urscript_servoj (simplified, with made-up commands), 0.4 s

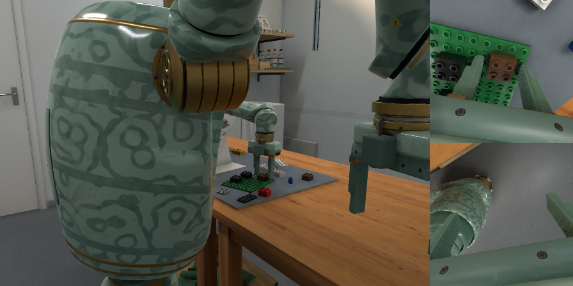R joints 13 137 -23 144 124 -50 46, 294 -373 206, 0 0 -100, 0 -100 0, 110. L joints 81 61 -89 98 -129 89 -137, 489 352 41, -1 0 -100, 52 -85 -1, 45. Torso joints 256. Base. Camera -36 -654 386, 31 93 -20, 95 -32 -1
right: servoj([0.2346, 2.3984, -0.4098, 2.5086, 2.1705, -0.8740, 0.8071])
right: rq_move(0)
left: servoj([1.4093, 1.0632, -1.5568, 1.7038, -2.2435, 1.5567, -2.3829])
left: rq_move(150)
set_torso([0.256])
set_base([0.000, 0.000, 0.0000])

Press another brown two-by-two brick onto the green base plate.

right: servoj([0.2335, 2.3977, -0.4099, 2.5083, 2.1696, -0.8737, 0.8074])
left: servoj([1.4858, 0.9949, -1.5229, 1.5082, -2.1981, 1.6410, -2.3909])
set_base([0.000, 0.000, 0.0002])
